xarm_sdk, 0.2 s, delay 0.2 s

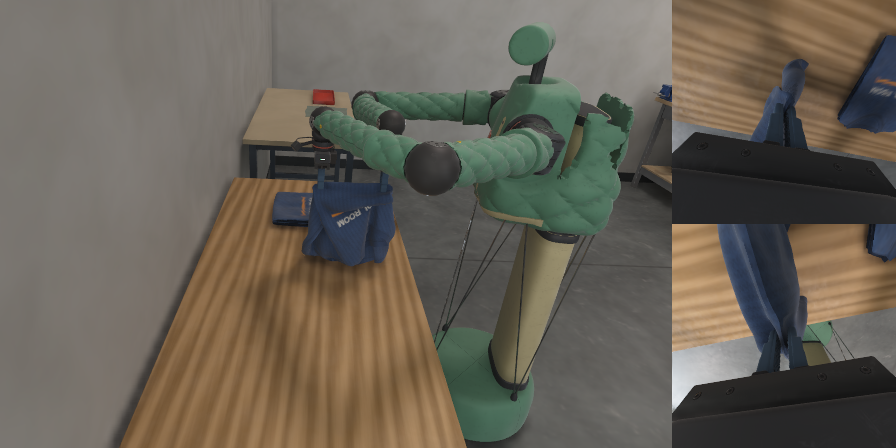R 516 233 316, 0 0 -100, 17 -99 0, 12. L 717 269 317, 0 0 -100, 18 -98 0, 4. Base. Camera 523 1622 910, 9 -88 -47, -99 -13 6
right.set_servo_cartesian([516.1, 232.7, 316.3, -179.8, -0.3, 9.8])
right.set_gripper_position(91)
left.set_servo_cartesian([716.5, 269.4, 316.9, -179.8, -0.2, 10.2])
left.set_gripper_position(33)
base.move(0.0, 0.0, 0.0)

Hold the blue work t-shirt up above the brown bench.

right.set_servo_cartesian([519.1, 219.0, 359.5, -179.9, -0.2, 9.8])
right.set_gripper_position(50)
left.set_servo_cartesian([720.4, 254.7, 360.4, -179.7, -0.2, 10.3])
left.set_gripper_position(46)
base.move(0.0, -0.1, 0.0)
